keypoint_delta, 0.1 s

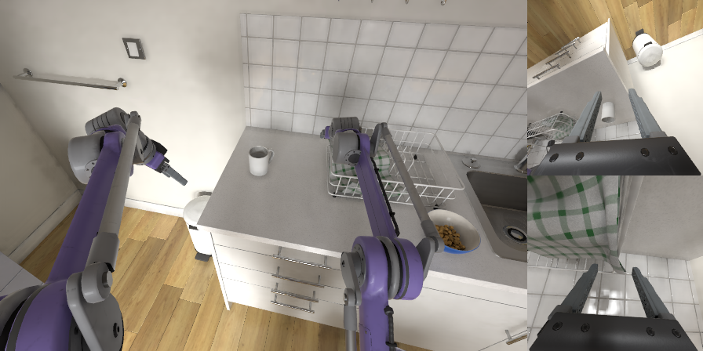R 259 560 801, 11 64 76, -99 0 15, 64. L -251 504 521, 23 91 36, -84 0 54, 50. Camera 707, 0 69 72, 100 0 0

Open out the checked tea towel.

R499500500497500500506501499 L500500500
